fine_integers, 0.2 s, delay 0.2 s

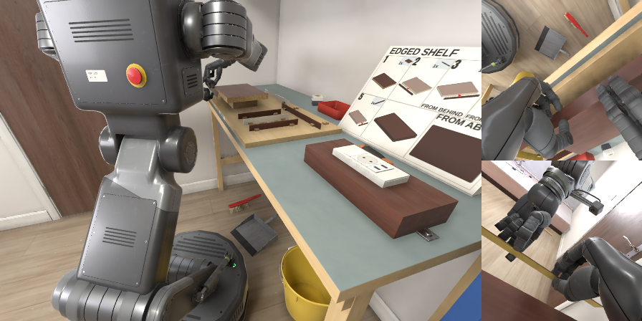R 538 13 954, -15 26 -95, -47 83 30, 0, tips 16 38 124, 25 51 125, 6 50 125, -10 43 56, -22 42 51. L 464 -35 944, 45 -87 -20, 10 -18 98, 7, tips 18 -31 107, 18 -62 108, 6 -44 67, -10 -41 59, -21 -41 54. Base. Camera -513 -380 1147, 85 20 -49, 22 -98 -3
53809,1269,95369,7700,-29263,-4499,0,1561,3839,12423,2454,5070,12508,564,5012,12488,-999,4310,5573,-2191,4161,5104,46353,-3520,94375,17336,4280,3447,741,1753,-3052,10693,1815,-6173,10818,596,-4412,6678,-969,-4112,5937,-2142,-4081,5400,0,0,0

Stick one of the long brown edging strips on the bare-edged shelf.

53788,1273,95378,7689,-29267,-4486,0,1815,5638,11728,2250,4453,12255,517,4093,11983,-1011,4337,5559,-2132,4118,5146,46380,-3479,94372,17340,4286,3450,1153,1780,-2704,10676,1767,-6520,10821,596,-4355,6777,-987,-4045,5972,-2086,-4022,5397,15,-17,5
